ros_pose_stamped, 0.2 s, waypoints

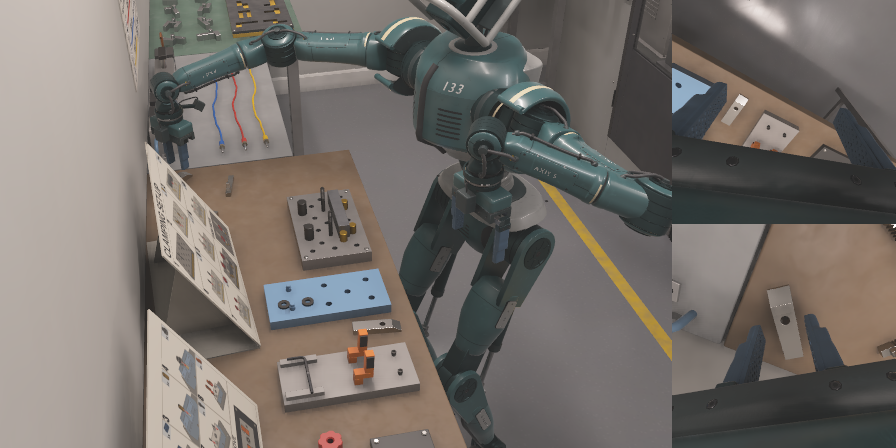R 568 -493 57, 0 0 -100, -38 92 0, 42. L 269 351 226, 0 0 -100, 0 100 0, 110. Base. Camera 1046 1267 1108, -38 -72 -58, -87 49 -3
right_pose: {position: {x: 0.5678, y: -0.4931, z: 0.0566}, orientation: {x: 0.195, y: -0.981, z: -0.002, w: 0.000}}
right_gripper: {position: 0.0418}
left_pose: {position: {x: 0.2690, y: 0.3513, z: 0.2259}, orientation: {x: 0.000, y: 1.000, z: 0.000, w: 0.000}}
left_gripper: {position: 0.1100}
base: {forward: 0.0000, left: 0.0000, turn_left: 0.000}

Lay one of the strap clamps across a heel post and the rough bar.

right_pose: {position: {x: 0.5692, y: -0.4924, z: 0.0381}, orientation: {x: 0.191, y: -0.982, z: -0.003, w: 0.000}}
left_pose: {position: {x: 0.2688, y: 0.3514, z: 0.2259}, orientation: {x: 0.000, y: 1.000, z: 0.000, w: 0.000}}
